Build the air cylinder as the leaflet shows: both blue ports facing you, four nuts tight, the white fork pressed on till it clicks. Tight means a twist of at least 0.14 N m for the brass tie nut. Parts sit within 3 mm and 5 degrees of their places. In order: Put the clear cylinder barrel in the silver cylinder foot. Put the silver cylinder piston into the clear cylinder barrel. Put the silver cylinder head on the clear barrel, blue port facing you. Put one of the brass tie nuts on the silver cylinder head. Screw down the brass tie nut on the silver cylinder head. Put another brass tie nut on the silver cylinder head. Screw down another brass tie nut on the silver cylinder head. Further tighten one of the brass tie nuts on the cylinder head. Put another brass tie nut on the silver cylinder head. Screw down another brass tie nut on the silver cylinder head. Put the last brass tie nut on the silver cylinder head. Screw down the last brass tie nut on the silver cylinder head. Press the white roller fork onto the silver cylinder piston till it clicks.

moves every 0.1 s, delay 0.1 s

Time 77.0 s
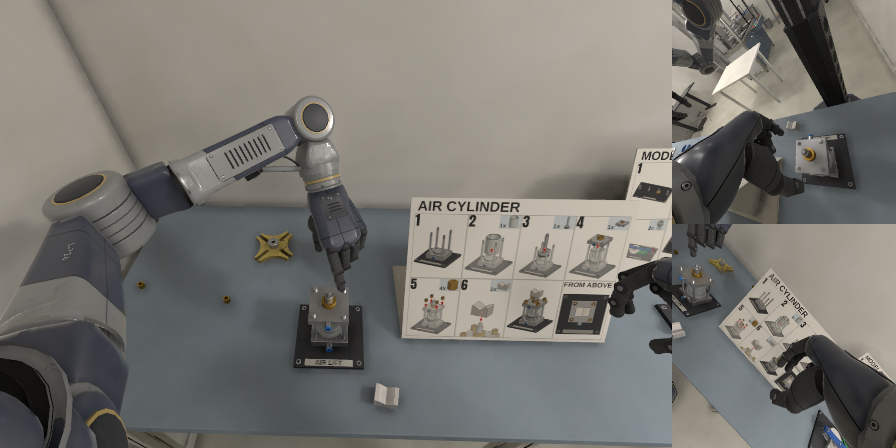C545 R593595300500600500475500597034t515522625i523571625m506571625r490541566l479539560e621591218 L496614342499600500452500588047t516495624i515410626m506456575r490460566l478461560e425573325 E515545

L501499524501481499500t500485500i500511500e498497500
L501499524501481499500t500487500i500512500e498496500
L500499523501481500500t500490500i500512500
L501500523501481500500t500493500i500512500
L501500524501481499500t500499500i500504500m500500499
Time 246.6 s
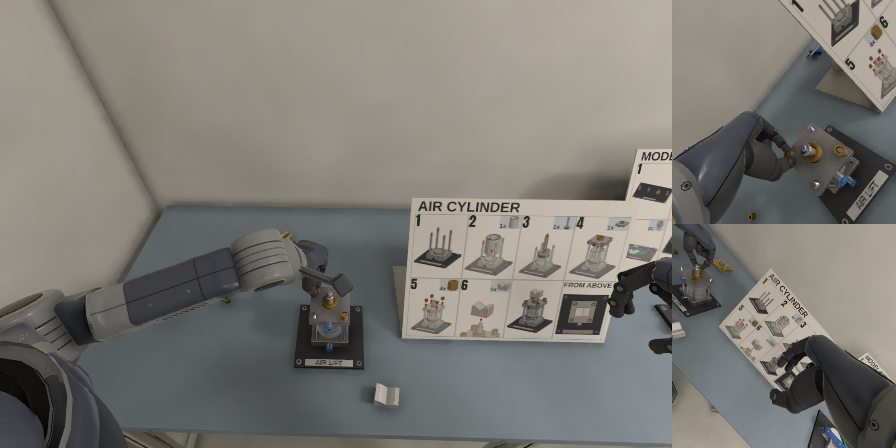C545 R593595300500600500475500597034t515522625i523571625m506571625r490541566l479539560e621591218 L489636342500600500462500408000t518464624i516443625m506455563r490457556l478458551e403599299 E515545

L500498499500501500500
hold
L500498499500501500500t501465482
hold
L500498499500501500500
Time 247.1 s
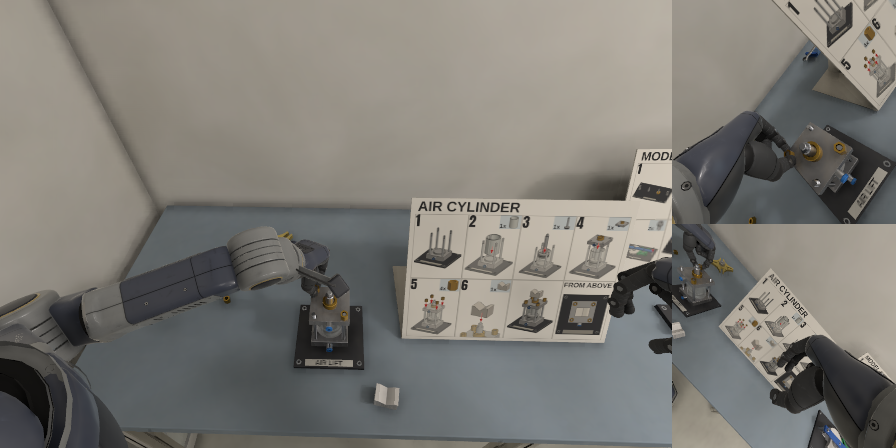C545 R593595300500600500475500597034t515522625i523571625m506571625r490541566l479539560e621591218 L489636342500600500459500409000t518464624i516443625m506455562r490457556l478458551e402599299 E515545

L499498499500502500500
hold
hold
hold
hold
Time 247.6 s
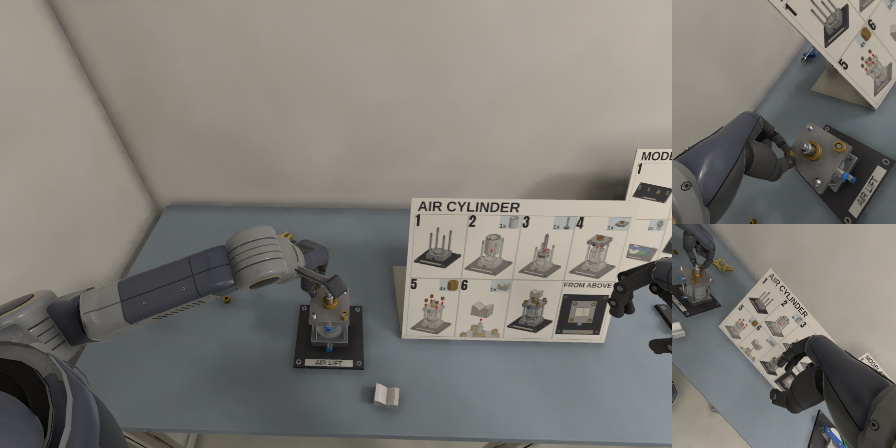C545 R593595300500600500475500597034t515522625i523571625m506571625r490541566l479539560e621591218 L489636342500600500457500410000t517464624i516443625m506455562r490457556l478458551e402599298 E515545

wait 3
L499497499500502500500
L499497499500504500500
L499498499500504500500
L499498499500504500500
L499497499500504500500
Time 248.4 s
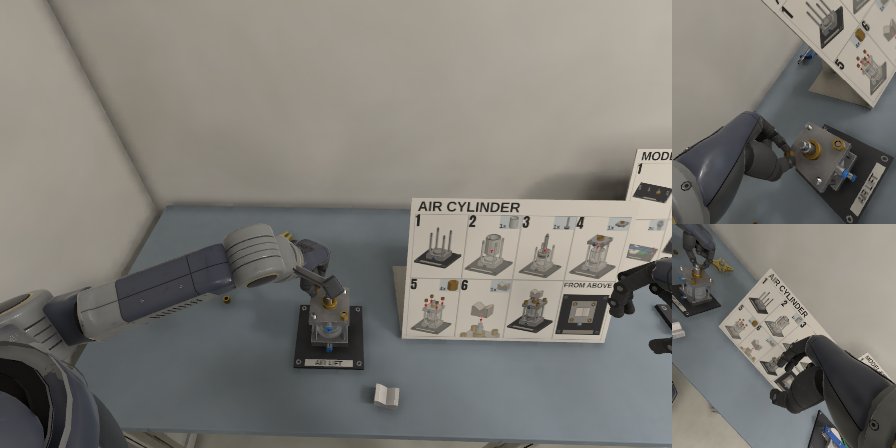C545 R593595300500600500475500597034t515522625i523571625m506571625r490541566l479539560e621591218 L489636342500600500453500412000t517464624i516443626m506455562r490457556l478458551e401598298 E515545

L499498499500504500500
L499498499500504500500t500466483i507535480
L499497499500504500500
hold
hold
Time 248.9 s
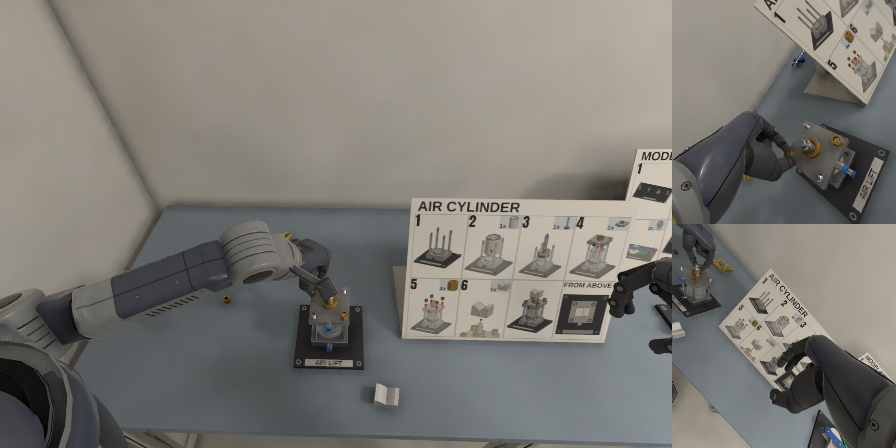C545 R593595300500600500475500597034t515522625i523571625m506571625r490541566l479539560e621591218 L489636342500600500447500415000t516464624i516443626m506455562r490457556l478458551e400597298 E515545

L499498499500502499500
L499498499500504499500
L499498499500504500500
L499498499500504500500
L499497499500504500500
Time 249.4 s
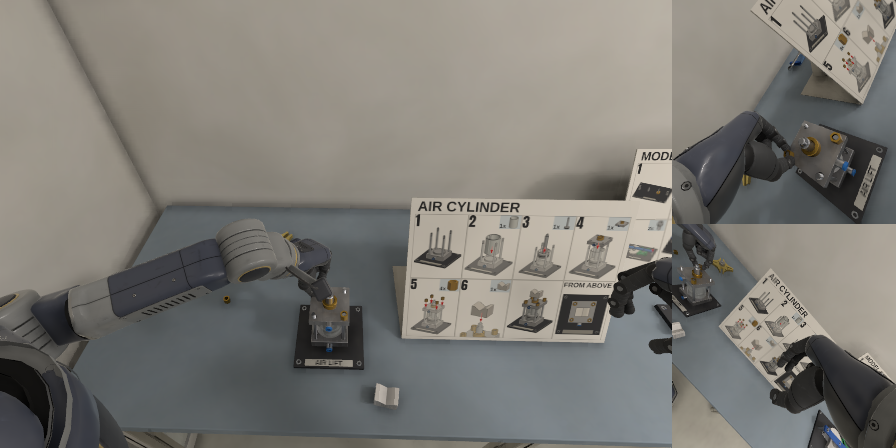C545 R593595300500600500475500597034t515522625i523571625m506571625r490541566l479539560e621591218 L489636342500600500443500418000t516464624i516443626m506455562r490457556l478458551e399596297 E515545

L499498499501504500500
L499498499501504500500e497493502
L499497499500504500500e497493503
hold
hold
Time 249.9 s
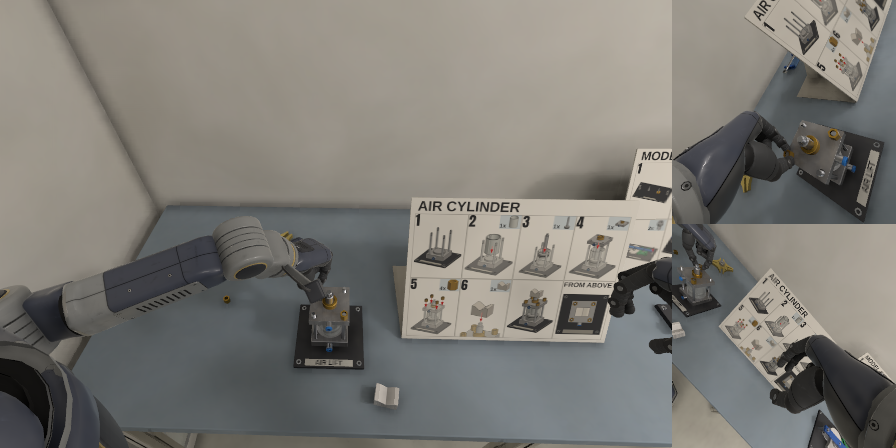C545 R593595300500600500475500597034t515522625i523571625m506571625r490541566l479539560e621591218 L489635342500600500437500422000t515464624i516443626m506455562r490457556l478458551e397594297 E515545

hold
L499498500500504500500
L499498500500507500500
L499497500500508500500
L499498499500508500500
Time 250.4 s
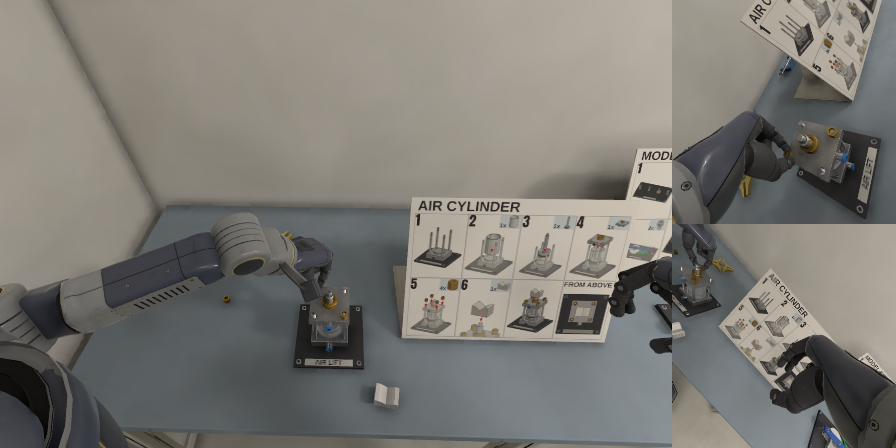C545 R593595300500600500475500597034t515522625i523571625m506571625r490541566l479539560e621591218 L489635342500600500433500426000t515464624i516443626m506455562r490457556l478458551e397593297 E515545

L499498499500508500500t503466483
L499498499500508500500
L499498499500508500500
L499498499500508500500
hold
